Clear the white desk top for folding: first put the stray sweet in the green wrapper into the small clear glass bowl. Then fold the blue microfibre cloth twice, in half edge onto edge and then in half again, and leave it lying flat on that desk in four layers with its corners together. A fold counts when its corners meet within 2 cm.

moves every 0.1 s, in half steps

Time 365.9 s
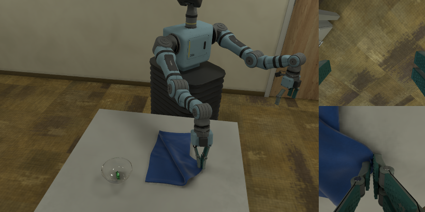C534 R548709440503596473600498504003e525659515 L670690542499600498580502559120e633652587

R493506499
hold
hold
hold
R494496496501498502500
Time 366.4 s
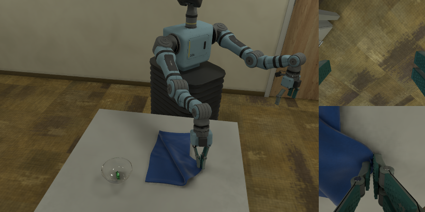C534 R548709440503596473600498504003e525660515 L670690542499600498580502559120e634652587

R488488495499496503500
R480472492499492503500
R474460493498490505500
R468446489498488505500
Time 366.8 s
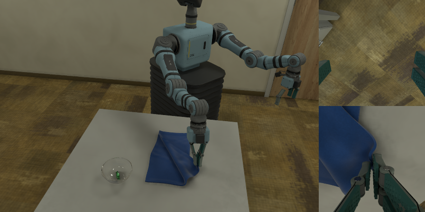C534 R543703438502596472600501510003e523658514 L670690542499600498580502559120e634652587

R461440483498486505500
R452444479496486506500
R439452476497486508500
R436464473497486508500
